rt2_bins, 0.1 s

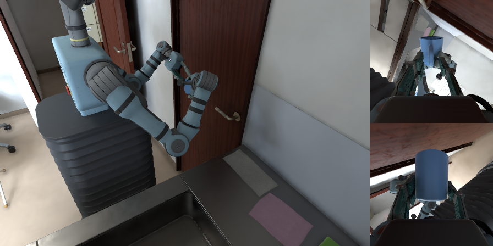R 402 -129 220, 23 79 -57, -38 -47 -80, 63. L 417 -58 235, -2 -96 -27, 50 -24 83, 36. Camera -91 -896 745, 40 67 -62, 86 -51 0

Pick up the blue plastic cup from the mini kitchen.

0 128 128 128 128 128 128 138 128 128 128 128 128 128 179
